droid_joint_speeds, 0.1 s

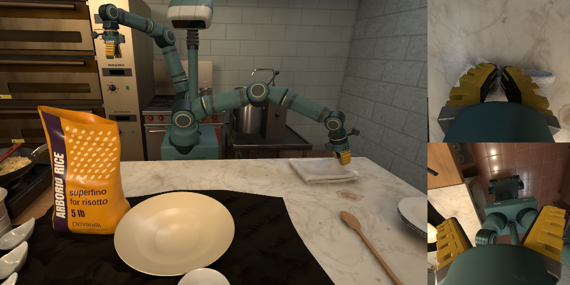R joints -44 19 6 77 -15 99 49, 390 48 448, 0 0 -100, 0 -100 0, 87. L joints 1 -67 -125 48 -48 53 40, -645 405 48, -38 0 -93, 0 100 0, 7. Torso joints 128. Camera 5 1302 490, -8 -93 -36, -100 8 2

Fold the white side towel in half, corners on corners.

[0.00, 0.00, 0.00, 0.00, 0.00, 0.00, 0.00, 0.00, 0.18, 0.25, 0.04, 0.36, 0.04, -0.02, 0.12, 0.94, 0.000]
